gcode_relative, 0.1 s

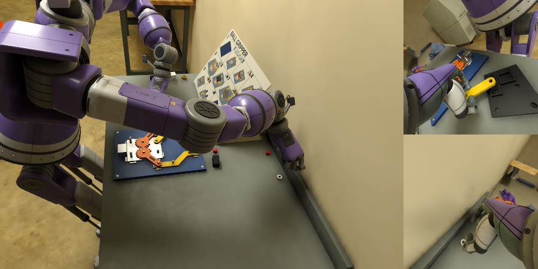R 669 -236 928, 23 7 -97, 26 -97 0, 17, tips 17 25 106, 17 69 107, 6 44 74, -10 40 66. L 266 123 880, -1 1 -100, 41 91 1, 7, tips 18 -31 107, 19 -61 108, 6 -45 63, -10 -43 56. Base. Camera 212 -702 1575, 22 68 -70, 97 -21 10

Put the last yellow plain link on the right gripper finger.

T1 G91 G1 X-0.1 Y0.5 Z0.1 A0.0 B0.0 C0.0 S17.1
T2 G91 G1 X3.7 Y-22.9 Z0.7 A0.2 B0.0 C-2.6 S0.0
